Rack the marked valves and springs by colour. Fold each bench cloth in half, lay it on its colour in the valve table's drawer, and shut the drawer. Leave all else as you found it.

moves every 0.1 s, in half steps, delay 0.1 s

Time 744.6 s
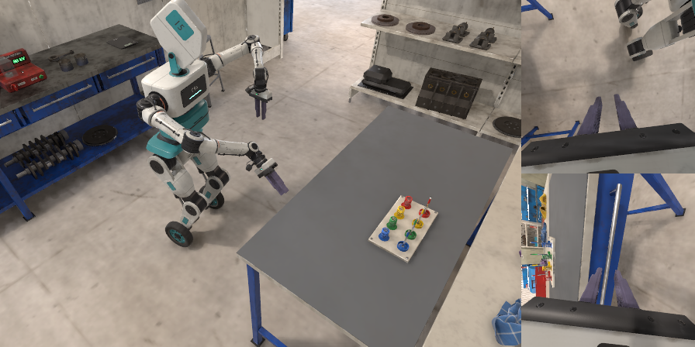C543 R523811554559563450452578541030e423738560 L497787680500600499424501565030e488711755

R427462541508500509540e474454468 L500500500500500500537
R426464540508500512520 Le498494499
R427464541510502513519 L500500500500500500536
R430462543511502512500
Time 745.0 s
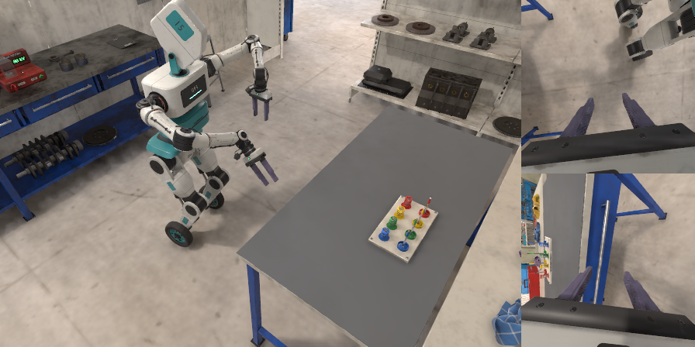C543 R506801564554571455446571546092e414726551 L497787680500600499424500565087e488710755

R429462545508500512517 L500500500500500500520
R428462546508500512500
R428462546508502512513 L500500500501500498515
R433466540508502512500
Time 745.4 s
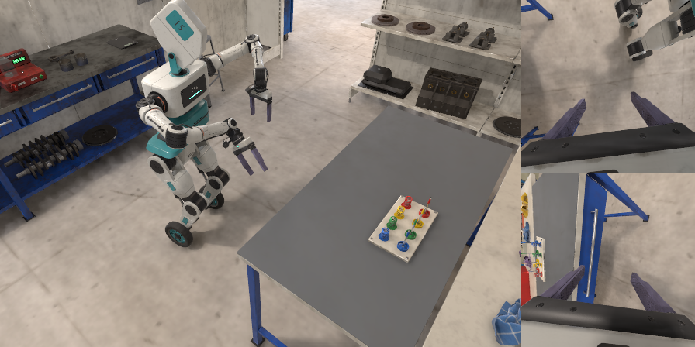C543 R490793574549578460441563550123e409720547 L497787680500600500424500565122e488710754

R439470535508500509505 L500500500500500500506
R454478527506500508500
R470484517
R486492507502500504500
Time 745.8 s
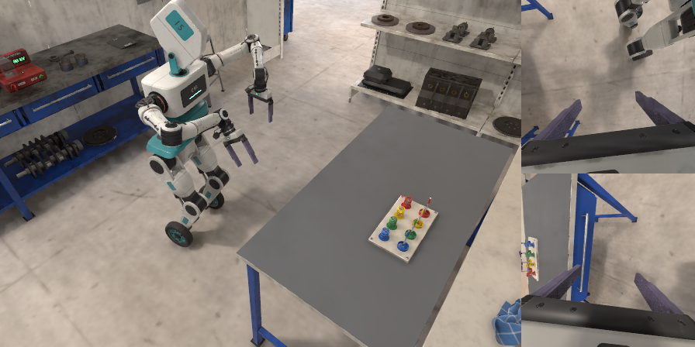C543 R480788580545581463438558552128e406717546 L497787680500600500424500565128e488710754

hold
R500500500
hold
hold
hold
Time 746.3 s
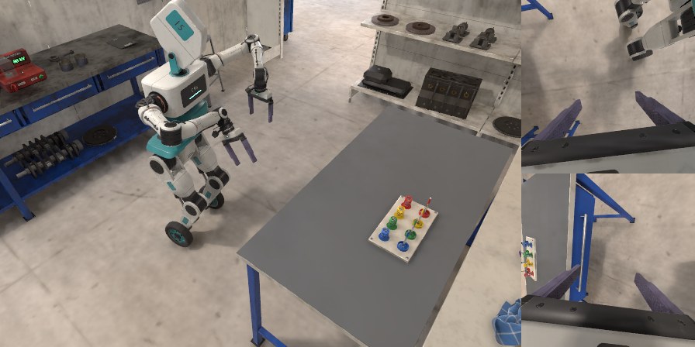C543 R479787580544582463437557553128e406716546 L497787680500600500424500565128e488710754

hold
R503500500
hold
hold
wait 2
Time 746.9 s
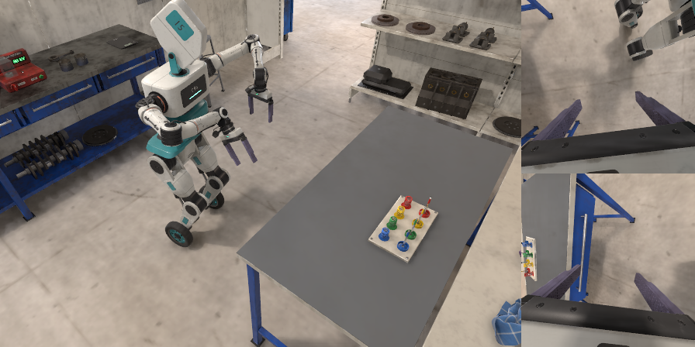C543 R479787580544582463437557553128e406716546 L497787680500600500424500565128e488710754

hold
hold
hold
hold
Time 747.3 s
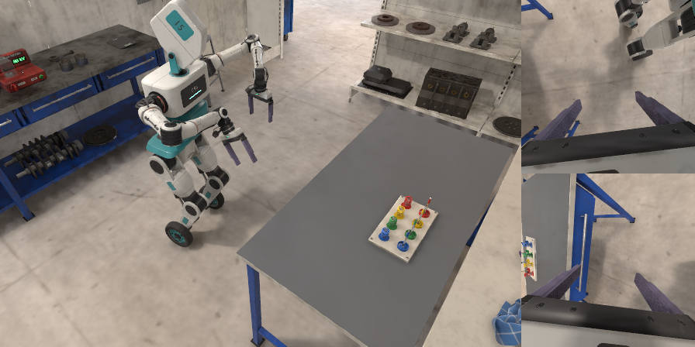C543 R479787580544582463437557553128e406716546 L497787680500600500424500565128e488710754

hold
hold
hold
hold
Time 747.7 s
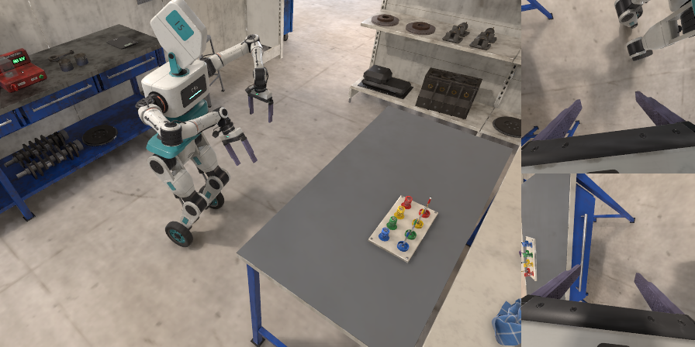C543 R479787580544582463437557553128e406716546 L497787680500600500424500565128e488710754

done
